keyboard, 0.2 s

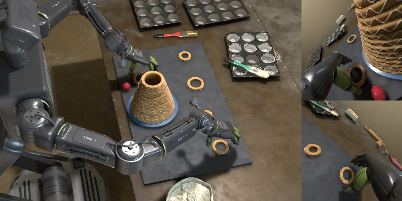R 265 1429 979, 1 100 1, 94 -2 33, 80, tips 15 -1 124, 21 94 126, 4 95 125, -13 95 122, -28 96 107. L -35 1437 1323, 2 100 0, -99 2 -14, 94, tips 15 8 124, 21 -98 126, 4 -102 125, -12 -103 121, -28 -101 104. Base. Camera 2288, 0 77 63, 100 0 0

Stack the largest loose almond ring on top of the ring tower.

R> d1 f2 s1 L> x1
